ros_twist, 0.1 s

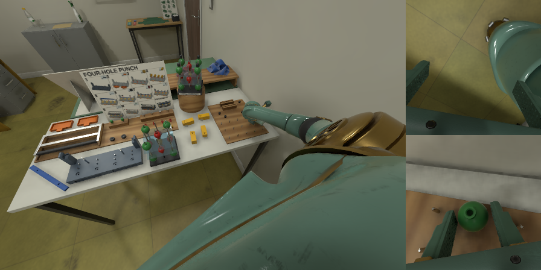R 372 -687 815, 3 -67 -74, -100 -4 0, 45. L 97 335 749, 0 0 -100, 0 -100 0, 110. Base. Head -38 51. Camera 109 -47 1418, 49 -39 -78, -62 -79 0

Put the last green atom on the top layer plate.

right_twist: {linear: {x: 0.000, y: 0.000, z: 0.000}, angular: {x: 0.00, y: 0.00, z: 0.00}}
right_gripper: {position: 0.045}
left_twist: {linear: {x: 0.000, y: 0.000, z: 0.000}, angular: {x: 0.00, y: 0.00, z: 0.00}}
left_gripper: {position: 0.110}
cmd_vel: {linear: {x: 0.000, y: 0.000}, angular: {z: 0.00}}
head: {pan: 0.00, tilt: 0.00}
